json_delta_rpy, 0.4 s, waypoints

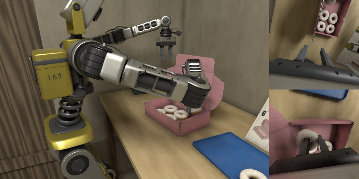R 490 -164 88, 0 0 -100, -97 -24 0, 29. L 564 121 286, -6 -14 -99, -100 -3 7, 44. Base. Camera -119 -773 477, 43 84 -32, 88 -47 -5

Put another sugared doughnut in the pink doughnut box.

{"right": {"position": {"x": -0.2, "y": -1.5, "z": -56.9}, "rotation": {"roll": -0.1, "pitch": -0.5, "yaw": -0.5}, "grip": 0.25}, "left": {"position": {"x": 0.2, "y": -0.3, "z": -0.1}}, "base": {"forward": 0.1, "left": 0.0, "turn_left": 0.0}}
